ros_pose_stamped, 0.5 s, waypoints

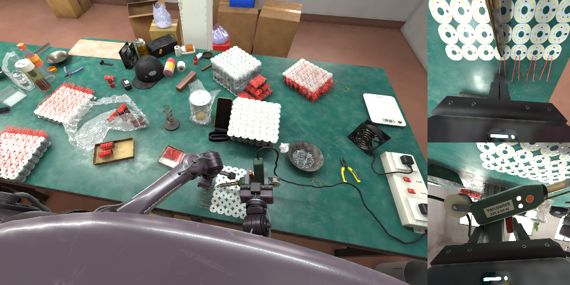R 443 -86 880, 97 3 -23, -10 96 -27, 54. L 405 113 768, 2 16 -99, -100 10 -1, 0. Base. Head 12 58. Camera 122 14 1567, 52 11 -85, 21 -98 0
right_pose: {position: {x: 0.4426, y: -0.0864, z: 0.8804}, orientation: {x: -0.122, y: 0.775, z: -0.075, w: 0.616}}
right_gripper: {position: 0.0543}
left_pose: {position: {x: 0.4055, y: 0.1132, z: 0.7676}, orientation: {x: -0.670, y: 0.738, z: 0.052, w: 0.062}}
left_gripper: {position: 0.0005}
base: {forward: 0.0000, left: 0.0000, turn_left: 0.000}
head: {pan: 0.210, tilt: 1.011}

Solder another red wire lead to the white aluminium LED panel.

right_pose: {position: {x: 0.4454, y: -0.0899, z: 0.8864}, orientation: {x: -0.122, y: 0.773, z: -0.076, w: 0.617}}
right_gripper: {position: 0.0449}
left_pose: {position: {x: 0.4074, y: 0.1136, z: 0.7676}, orientation: {x: -0.673, y: 0.735, z: 0.051, w: 0.061}}
base: {forward: -0.0001, left: -0.0001, turn_left: -0.001}
head: {pan: 0.208, tilt: 1.010}
